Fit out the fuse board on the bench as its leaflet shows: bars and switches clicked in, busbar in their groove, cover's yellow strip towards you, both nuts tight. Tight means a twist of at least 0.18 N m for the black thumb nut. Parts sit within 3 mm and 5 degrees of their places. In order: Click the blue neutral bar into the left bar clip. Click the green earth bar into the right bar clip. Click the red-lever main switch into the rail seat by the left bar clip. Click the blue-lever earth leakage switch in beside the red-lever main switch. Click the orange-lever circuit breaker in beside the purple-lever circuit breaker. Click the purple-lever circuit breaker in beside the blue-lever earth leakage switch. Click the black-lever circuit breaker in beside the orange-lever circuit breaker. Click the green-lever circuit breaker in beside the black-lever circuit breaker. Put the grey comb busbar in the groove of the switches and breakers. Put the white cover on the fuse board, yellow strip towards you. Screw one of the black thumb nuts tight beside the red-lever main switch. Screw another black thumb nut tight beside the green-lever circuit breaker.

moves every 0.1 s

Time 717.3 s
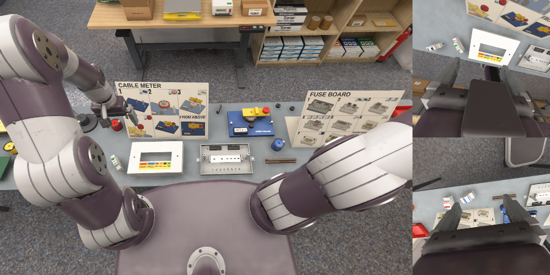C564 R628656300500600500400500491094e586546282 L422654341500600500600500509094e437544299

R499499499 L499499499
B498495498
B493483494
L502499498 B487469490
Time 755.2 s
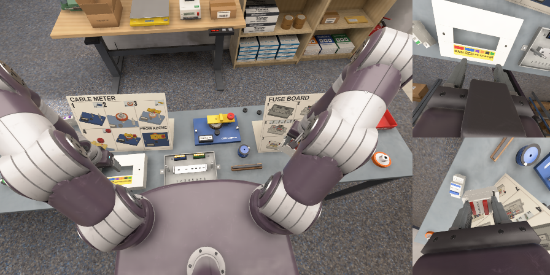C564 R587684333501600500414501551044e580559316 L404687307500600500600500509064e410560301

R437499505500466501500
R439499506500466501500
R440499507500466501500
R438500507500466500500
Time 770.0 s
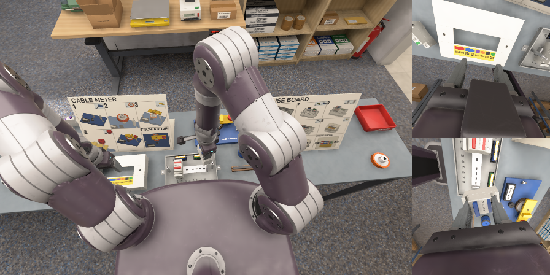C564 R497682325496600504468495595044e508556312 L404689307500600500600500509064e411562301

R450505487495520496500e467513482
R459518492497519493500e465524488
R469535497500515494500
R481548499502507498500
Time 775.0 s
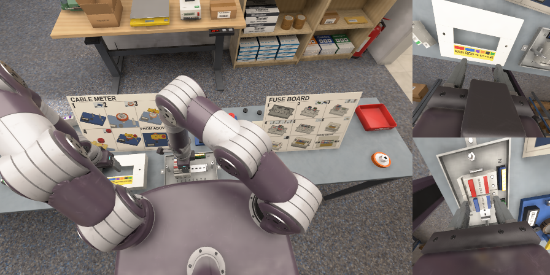C564 R478707320500600501491499600054e488583311 L404687307500600500600500509064e411561301

R515469496
R529471495
R541476493
R547485491
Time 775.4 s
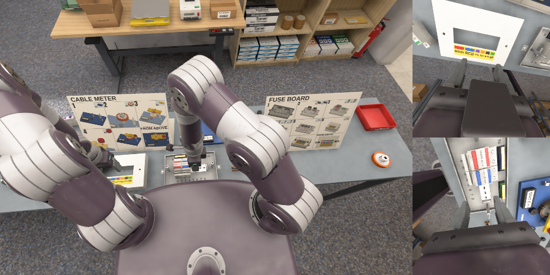C564 R492696318499600500490500600054e497570312 L404687307500600500600500509064e411561301

R544494491e538494491 Le501500500
R533497493500500499500e534498487
R522497494e522499491
R511497497
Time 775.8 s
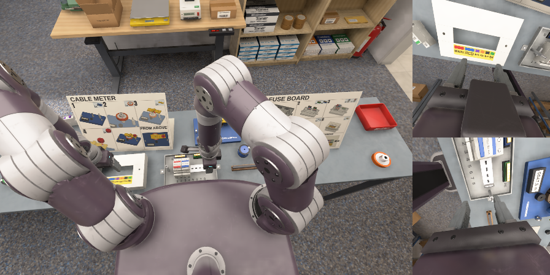C564 R503694316500600500491500600054e509568309 L404687307500600500600500509064e410560301

hold
hold
hold
B501499500
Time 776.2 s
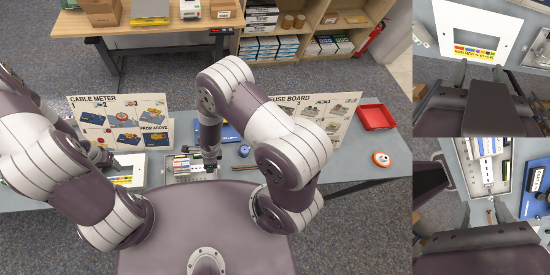C564 R504694316500600500491500600054e510568308 L404687307500600500600500509064e410560301

B504493500
B509482500
B515470501
B520460501
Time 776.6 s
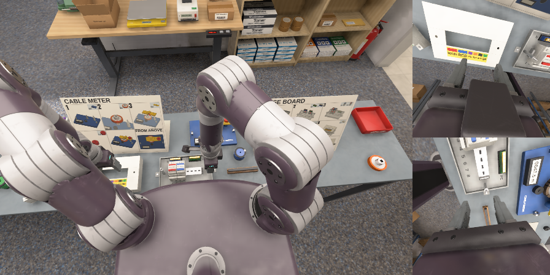C564 R506694316500600500491500600054e510568309 L406687308500600500600500509064e411560301

B524452500
B526447500
B527444501
B527446501
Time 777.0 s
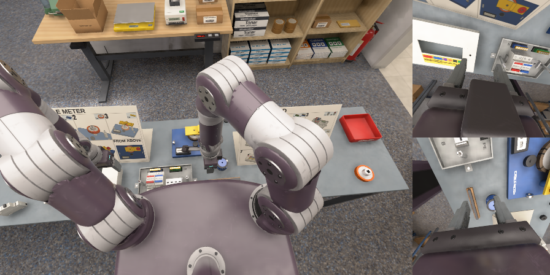C564 R504694315500600500491500600054e510568308 L404687307500600500600500509064e410560300

B526449501
B522455501
B517464500
B512475500
